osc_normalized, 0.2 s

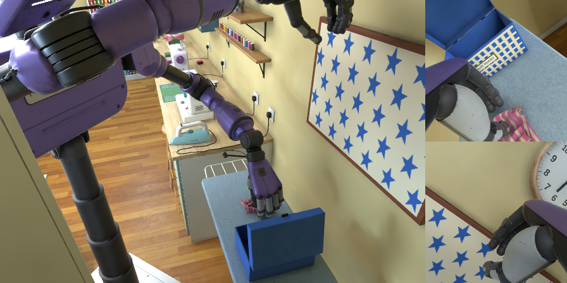R 789 508 1717, 37 37 -85, 60 60 53, 31, tips 26 54 218, 37 110 219, 7 110 219, -22 111 213, -48 114 191. L 614 444 906, 0 3 -100, -74 68 2, 38, tips 26 -49 218, 37 -113 219, 7 -114 220, -21 -110 213, -48 -114 191. Camera 1003 -496 1944, -47 70 -54, 85 52 -6

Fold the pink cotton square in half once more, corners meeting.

[0.000, 0.000, 0.000, 0.000, 0.000, 0.000, 0.63, 0.000, 0.000, 0.000, 0.000, 0.000, 0.000, 0.000, 0.000, 0.000, 0.000, 0.000, 0.000, 0.000, 0.000, 0.000, 0.013, -0.009, 0.001, 0.000, 0.000, 0.000, 0.50, 0.000, -0.006, 0.002, 0.001, -0.014, -0.002, 0.000, 0.000, 0.000, 0.000, 0.000, 0.000, 0.000, 0.000, 0.000]
